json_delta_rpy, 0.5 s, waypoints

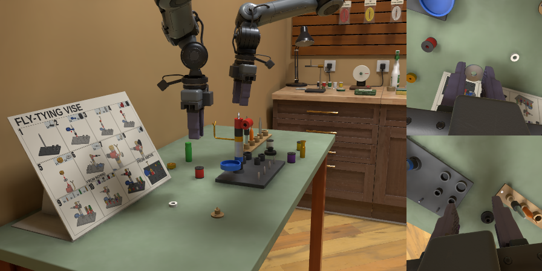R 330 -357 208, 11 8 -99, 59 -81 0, 48. L 388 -48 168, 1 0 -100, 2 100 0, 25. Base. Camera 58 954 424, 29 -93 -24, -96 -29 -3

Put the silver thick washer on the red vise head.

{"right": {"position": {"x": -0.1, "y": 0.2, "z": 0.0}}, "left": {"position": {"x": -71.3, "y": -100.1, "z": 61.0}, "rotation": {"roll": -0.1, "pitch": 0.1, "yaw": -27.8}, "grip": 0.00}}
